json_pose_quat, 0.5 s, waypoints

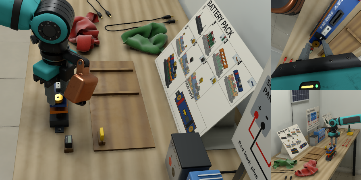R 595 -73 110, 0 0 -100, 64 77 0, 40. Camera 648 -741 719, 17 74 -65, 99 -13 11
{"arm": {"position": [0.595, -0.073, 0.110], "rotation": [0.002, 0.338, 0.941, 0.002], "gripper": 0.040}}

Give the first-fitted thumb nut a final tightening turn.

{"arm": {"position": [0.595, -0.072, 0.106], "gripper": 0.000}}
